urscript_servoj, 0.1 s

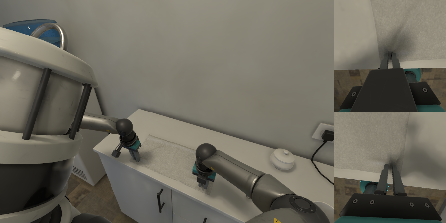R joints 83 44 -103 104 -107 69 61, 425 -145 15, 14 1 -99, 5 -100 -1, 11. L joints 84 50 -105 107 -108 69 -115, 413 186 15, 15 2 -99, 5 -100 -1, 10. Torso joints 213. Camera 18 -227 676, 70 41 -58, 48 -88 -4
servoj([1.4475, 0.7638, -1.8021, 1.8071, -1.8633, 1.2088, 1.0684]) # right
rq_move(219) # right
servoj([1.4669, 0.8797, -1.8360, 1.8751, -1.8896, 1.2081, -2.0089]) # left
rq_move(223) # left
set_torso([0.213])

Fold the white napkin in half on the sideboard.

servoj([1.4441, 0.7785, -1.8035, 1.8050, -1.8637, 1.2023, 1.0519]) # right
rq_move(183) # right
servoj([1.4658, 0.8917, -1.8371, 1.8755, -1.8897, 1.2029, -2.0206]) # left
rq_move(184) # left
